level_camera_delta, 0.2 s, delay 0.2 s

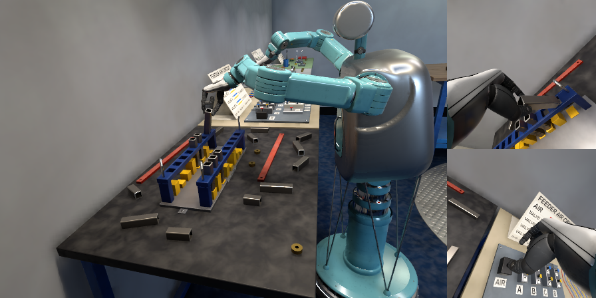R 167 279 1480, 0 100 0, -80 0 60, 28, tips 15 17 124, 15 76 125, 7 44 74. L -83 302 1097, -30 95 -10, 93 27 -24, 9, tips 15 -30 124, 15 -63 125, 7 -45 62. Base. Camera 502, -3 39 92, 100 8 0

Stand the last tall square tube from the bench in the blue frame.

R500500501500500500499t500500500i501500500m500500500 L485499528469500484491t503468486i506529487m500500500 B500500500
